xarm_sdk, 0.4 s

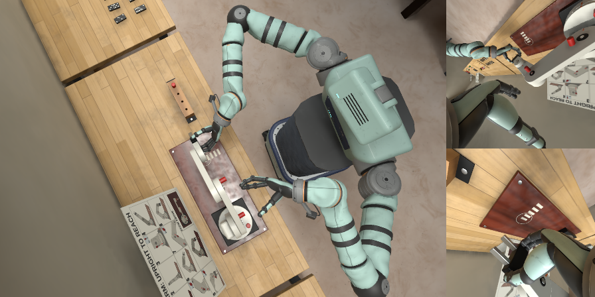R 616 -110 934, 99 15 -1, -10 62 -78, 49, tips 12 8 105, 17 69 105, 3 70 105. L 518 134 1176, 99 15 0, -13 84 53, 81, tips 13 11 103, 18 -89 104, 3 -90 105. Base. Camera 591 94 2055, -5 -14 -99, -94 34 0
right.set_servo_cartesian([616.4, -110.2, 933.6, -90.4, 38.8, -81.5])
right.set_gripper_position(513)
right.move_thumb(11.6, 8.3, 104.7)
right.move_index(17.5, 69.1, 105.2)
right.move_middle(3.0, 69.9, 105.4)
left.set_servo_cartesian([517.7, 134.4, 1175.6, 89.8, 57.8, 98.5])
left.set_gripper_position(850)
left.move_thumb(12.9, 11.1, 103.1)
left.move_index(17.9, -89.4, 104.1)
left.move_middle(3.3, -89.6, 105.5)
base.move(0.0, 0.0, 0.0)

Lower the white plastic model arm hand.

right.set_servo_cartesian([615.1, -103.5, 926.4, -90.3, 48.2, -81.5])
right.set_gripper_position(357)
right.move_thumb(15.4, 30.3, 101.6)
right.move_index(17.6, 56.1, 104.2)
right.move_middle(3.1, 62.1, 104.2)
left.set_servo_cartesian([517.5, 134.5, 1175.8, 89.7, 57.8, 98.4])
left.move_thumb(13.0, 11.1, 103.2)
left.move_index(17.6, -88.7, 104.3)
left.move_middle(3.4, -89.8, 105.4)
base.move(0.0, 0.2, 0.0)
